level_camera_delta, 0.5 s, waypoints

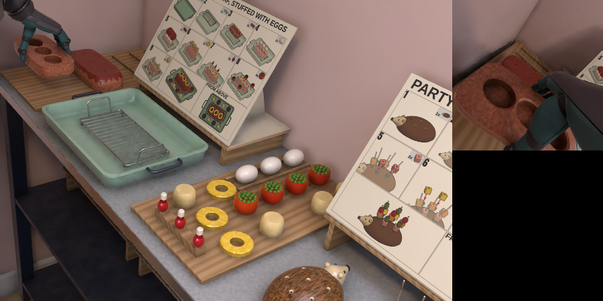R -405 630 1431, 0 100 0, 79 0 62, 92, tips 16 -10 122, 21 100 120, 4 95 123, -13 99 121, -28 95 102. Base. Camera 731, 6 52 85, 99 -12 0

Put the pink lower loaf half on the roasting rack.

R570485437500500500485t498537500i499472503m500490499r500499500l500498501 B500499500
